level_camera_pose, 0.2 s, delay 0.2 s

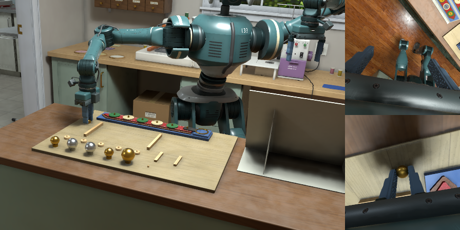R -301 553 1365, 0 100 0, 32 0 95, 23. L 512 259 1380, 0 100 0, -97 0 -23, 110. Base. Camera 581, 2 35 94, 100 -6 0
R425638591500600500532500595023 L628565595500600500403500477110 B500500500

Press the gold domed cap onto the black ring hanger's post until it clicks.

R425636591500600500532500595000
